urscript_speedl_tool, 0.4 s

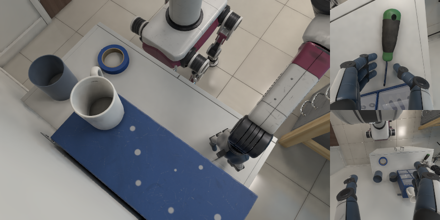R -89 191 554, 0 100 0, 80 0 -60, 126, tips 0 -75 145, 23 74 147, 0 74 147, -23 74 147. L 174 741 113, 0 100 0, 47 0 -88, 37, tips 0 28 145, 23 -27 146, 0 -27 146, -23 -26 146. Camera 776, -2 95 32, 100 2 0

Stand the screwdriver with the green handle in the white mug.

speedl(in_tool([0.000, 0.000, 0.000, 0.00, 0.00, 0.00]), a=5) # right
rq_move(0) # right
set_thumb([0.000, 0.000, 0.000]) # right
set_index([0.000, 0.000, 0.000]) # right
set_middle([0.000, 0.000, 0.000]) # right
set_ring([0.000, 0.000, 0.000]) # right
speedl(in_tool([0.001, 0.000, 0.026, 0.00, 0.00, 0.00]), a=5) # left
rq_move(179) # left
set_thumb([0.000, 0.000, 0.000]) # left
set_index([0.000, 0.000, 0.000]) # left
set_middle([0.000, 0.000, 0.000]) # left
set_ring([0.000, 0.000, 0.000]) # left
